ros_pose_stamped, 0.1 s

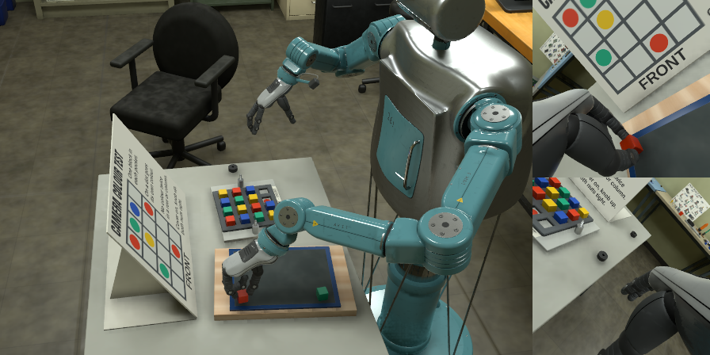R 353 -323 77, -11 0 -99, 99 0 -11, 96, tips 15 -12 123, 21 106 124, 4 106 125. L 605 248 55, 0 0 -100, -100 -1 0, 7, tips 15 -30 124, 16 -61 125, 7 -44 71. Base. Camera 837 1112 1024, -25 -76 -60, -95 30 2
right_pose: {position: {x: 0.3530, y: -0.3226, z: 0.0775}, orientation: {x: -0.706, y: -0.706, z: 0.038, w: 0.039}}
right_gripper: {position: 0.0960}
right_thumb: {thumb_x: 0.0150, thumb_y: -0.0120, thumb_z: 0.1231}
right_index: {index_x: 0.0212, index_y: 0.1057, index_z: 0.1242}
right_middle: {middle_x: 0.0040, middle_y: 0.1063, middle_z: 0.1253}
left_pose: {position: {x: 0.6050, y: 0.2476, z: 0.0552}, orientation: {x: -0.711, y: 0.703, z: 0.000, w: 0.001}}
left_gripper: {position: 0.0071}
left_thumb: {thumb_x: 0.0151, thumb_y: -0.0300, thumb_z: 0.1240}
left_index: {index_x: 0.0158, index_y: -0.0607, index_z: 0.1253}
left_middle: {middle_x: 0.0066, middle_y: -0.0436, middle_z: 0.0710}
base: {forward: 0.0000, left: 0.0000, turn_left: 0.000}

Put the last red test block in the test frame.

right_pose: {position: {x: 0.3527, y: -0.3225, z: 0.0774}, orientation: {x: -0.706, y: -0.706, z: 0.038, w: 0.039}}
right_index: {index_x: 0.0212, index_y: 0.1056, index_z: 0.1243}
left_pose: {position: {x: 0.5987, y: 0.2352, z: 0.0772}, orientation: {x: -0.711, y: 0.703, z: 0.000, w: 0.002}}
left_gripper: {position: 0.0000}
left_thumb: {thumb_x: 0.0162, thumb_y: -0.0436, thumb_z: 0.1202}
left_index: {index_x: 0.0177, index_y: -0.0482, index_z: 0.1213}
left_middle: {middle_x: 0.0066, middle_y: -0.0436, middle_z: 0.0680}
base: {forward: 0.0000, left: 0.0002, turn_left: 0.000}
